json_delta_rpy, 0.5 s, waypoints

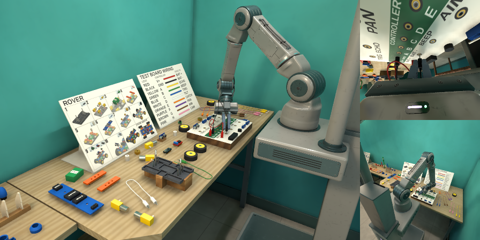R 374 -20 68, -35 60 -72, -87 -49 1, 10. Base. Camera -73 1168 609, 47 -80 -38, -85 -52 2

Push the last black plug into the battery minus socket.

{"arm": {"position": {"x": 0.2, "y": 0.5, "z": -7.4}, "grip": 0.00}, "base": {"forward": -0.1, "left": 0.0, "turn_left": 0.0}}
